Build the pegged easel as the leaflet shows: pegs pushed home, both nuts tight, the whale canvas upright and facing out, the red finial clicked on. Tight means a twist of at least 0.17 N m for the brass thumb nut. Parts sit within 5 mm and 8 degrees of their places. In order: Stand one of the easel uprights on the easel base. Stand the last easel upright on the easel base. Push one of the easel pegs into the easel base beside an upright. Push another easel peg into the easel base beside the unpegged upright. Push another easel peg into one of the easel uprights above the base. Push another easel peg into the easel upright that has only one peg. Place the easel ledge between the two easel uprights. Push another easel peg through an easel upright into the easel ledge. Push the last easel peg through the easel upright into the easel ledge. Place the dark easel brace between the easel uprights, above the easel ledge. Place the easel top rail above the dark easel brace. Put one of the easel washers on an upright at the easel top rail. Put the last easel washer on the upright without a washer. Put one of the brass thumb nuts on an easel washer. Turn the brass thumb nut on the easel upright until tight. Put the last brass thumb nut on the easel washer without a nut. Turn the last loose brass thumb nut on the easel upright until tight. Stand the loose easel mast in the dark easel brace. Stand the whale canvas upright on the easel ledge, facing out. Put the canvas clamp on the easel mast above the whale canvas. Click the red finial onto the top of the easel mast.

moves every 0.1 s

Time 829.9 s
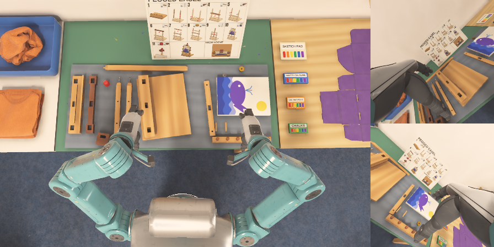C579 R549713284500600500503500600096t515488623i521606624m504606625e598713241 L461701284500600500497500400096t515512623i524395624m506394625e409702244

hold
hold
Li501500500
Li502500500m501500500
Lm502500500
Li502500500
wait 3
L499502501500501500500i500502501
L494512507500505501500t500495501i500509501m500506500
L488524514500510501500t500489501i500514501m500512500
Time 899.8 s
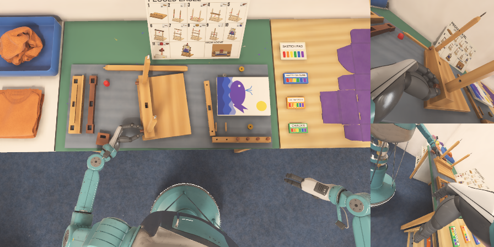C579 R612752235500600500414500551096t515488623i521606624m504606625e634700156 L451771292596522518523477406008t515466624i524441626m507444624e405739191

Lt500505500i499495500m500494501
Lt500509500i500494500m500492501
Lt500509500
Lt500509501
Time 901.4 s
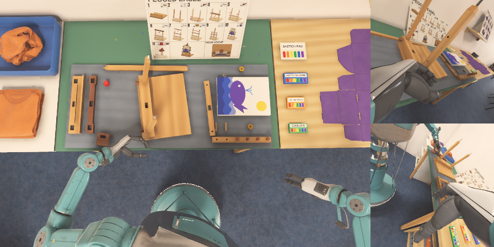C579 R612752235500600500414500551096t515488623i521606624m504606625e634700156 L461759270586543472480477405022t515472625i523435626m506435625e389724194

L559496495504515511500e492495549
L559496499505513512500e501501556
L558497502506512513500e514512556
L559497505507510513500e530525553
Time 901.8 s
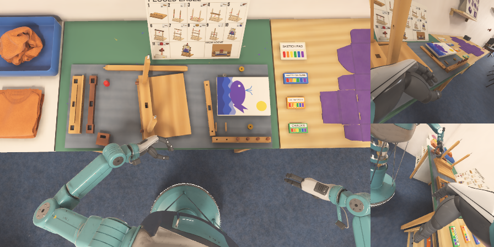C579 R612752235500600500414500551096t515488623i521606624m504606625e634700156 L485758268570559459464479409022t515472625i523435626m506435625e389725216

L559497507508509513500e544533550
L560496510509509514500e556534549
L560496511510508515500
L559496512511507515500
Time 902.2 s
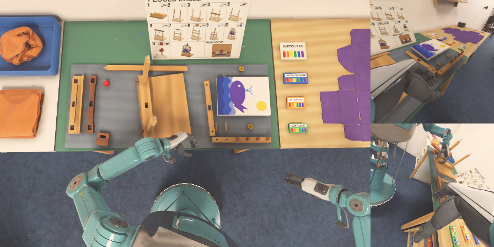C579 R612752235500600500414500551096t515488623i521606624m504606625e634700156 L506758271553574459457481412022t515472625i523435626m506435625e411738236

L557496511512506515500
L554497511513505514500
L553497511513504514500
L551499512513503514500
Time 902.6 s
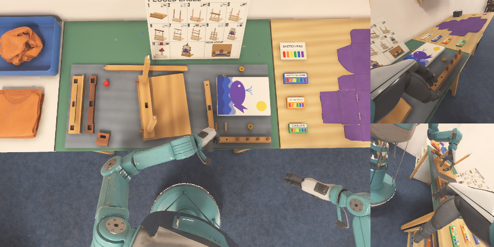C579 R612752235500600500414500551096t515488623i521606624m504606625e634700156 L531757277530591471453487412022t515472625i523435626m506435625e440740251

L549500512513503514500
L546503511514503513500
L544506510514502513500
L536513508513502512500
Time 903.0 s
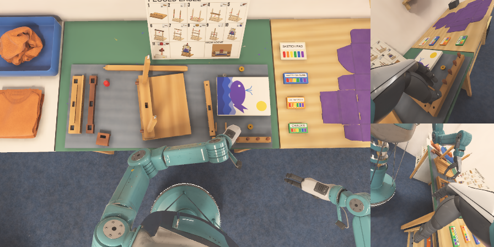C579 R612752235500600500414500551096t515488623i521606624m504606625e634700156 L550759282510599488452495413022t515472625i523435626m506435625e464734257

L527519505512502511500
L514516503509501507500
L505507501
L500502500
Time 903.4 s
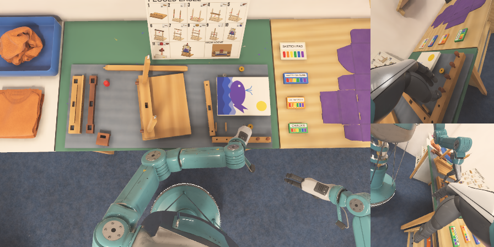C579 R612752235500600500414500551096t515488623i521606624m504606625e634700156 L557764284499600501451500413022t515472625i523435626m506435625e473731256

hold
hold
hold
L499507500499500499500
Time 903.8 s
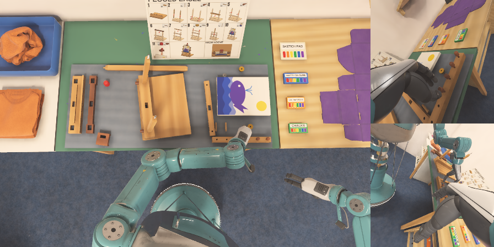C579 R612752235500600500414500551096t515488623i521606624m504606625e634700156 L557764284500600501451500413022t515472625i523435626m506435625e473732255

L499514500
L499517500
L500514500
L500509500
